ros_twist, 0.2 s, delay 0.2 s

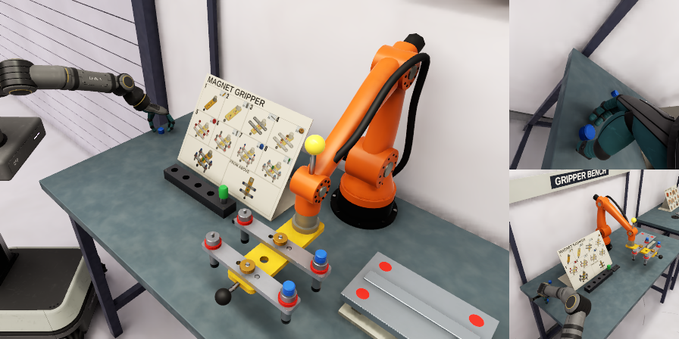R 608 169 17, 0 -1 -100, 97 22 -1, 38, tips 13 14 104, 18 64 106, 3 65 105. Base. Camera 924 -1113 782, 2 80 -60, 100 -1 1

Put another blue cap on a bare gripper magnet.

twist: {linear: {x: 0.000, y: 0.000, z: 0.000}, angular: {x: 0.00, y: 0.00, z: 0.00}}
gripper: {position: 0.029}
thumb: {thumb_x: -0.001, thumb_y: 0.027, thumb_z: 0.000}
index: {index_x: 0.000, index_y: -0.030, index_z: -0.005}
middle: {middle_x: 0.000, middle_y: -0.019, middle_z: 0.000}
cmd_vel: {linear: {x: 0.000, y: 0.000}, angular: {z: 0.00}}
